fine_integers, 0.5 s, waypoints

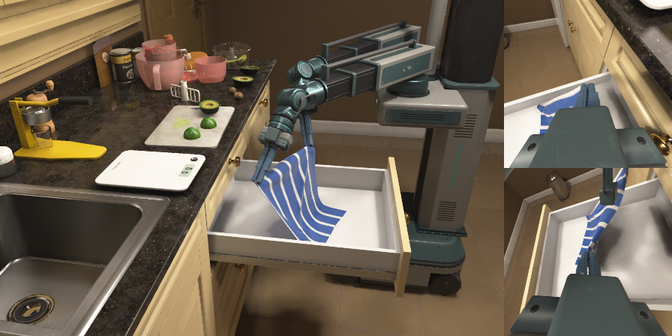R 373 540 839, -20 70 -69, 92 -10 -37, 2. L 485 780 839, 29 67 -68, 95 -29 12, 2. Camera 289 1776 1420, 18 -86 -48, -98 -19 -3
37277,54040,83870,-18631,-14436,-3762,227,48485,77963,83937,-20299,-15842,-9850,244

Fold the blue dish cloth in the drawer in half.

37239,53925,83928,-18600,-14460,-3830,467,48674,77912,83915,-20304,-15809,-9911,473
